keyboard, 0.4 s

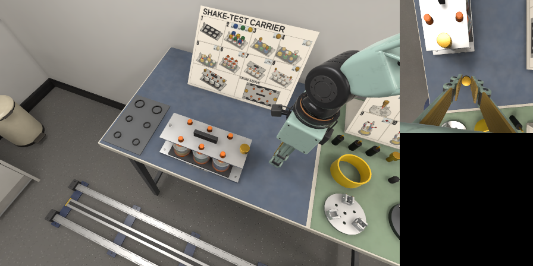R 252 619 284, -1 100 0, 58 0 81, 28. Base. Camera 680, 0 86 52, 100 0 0

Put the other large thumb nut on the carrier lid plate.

> r48 s1 q9 x28
